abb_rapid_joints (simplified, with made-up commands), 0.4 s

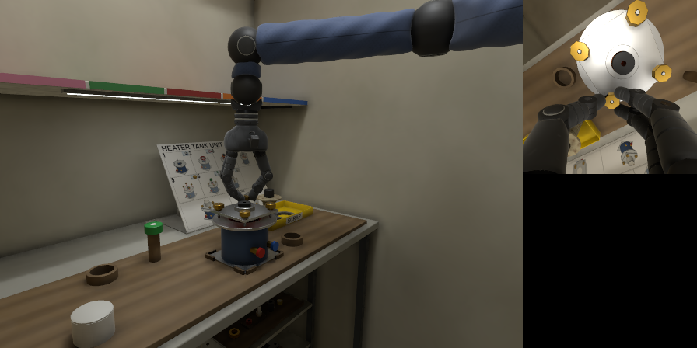R joints 96 31 -100 75 -84 6 78, 919 -244 157, 1 0 -100, 56 83 1, 12, tips 0 -18 176, 15 16 177, -15 18 177. Torso joints 722. Base. Camera 369 310 344, 66 -73 -17, -74 -67 1
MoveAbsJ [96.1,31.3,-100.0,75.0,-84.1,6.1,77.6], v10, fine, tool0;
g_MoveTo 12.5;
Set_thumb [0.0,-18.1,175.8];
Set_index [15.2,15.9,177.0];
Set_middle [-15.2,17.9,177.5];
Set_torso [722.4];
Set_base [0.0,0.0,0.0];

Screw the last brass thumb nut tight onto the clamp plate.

MoveAbsJ [96.2,30.8,-100.5,74.7,-84.2,6.2,120.9], v10, fine, tool0;
g_MoveTo 0.0;
Set_thumb [0.0,-0.9,168.5];
Set_index [15.2,1.9,171.1];
Set_middle [-15.2,7.8,174.1];
Set_torso [724.0];
Set_base [0.1,0.0,0.0];
